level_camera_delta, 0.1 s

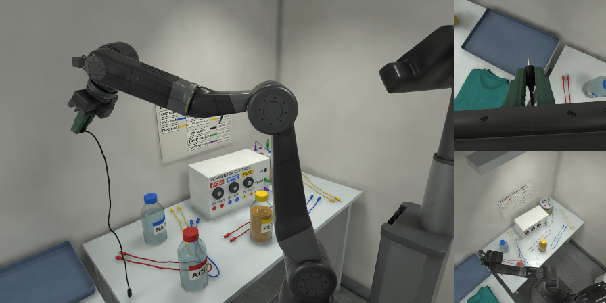R -398 172 708, -65 74 18, 27 0 96, 12. Base. Camera 1537, -1 33 94, 100 3 0

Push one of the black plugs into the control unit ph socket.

R514473515500510500488 B500500500
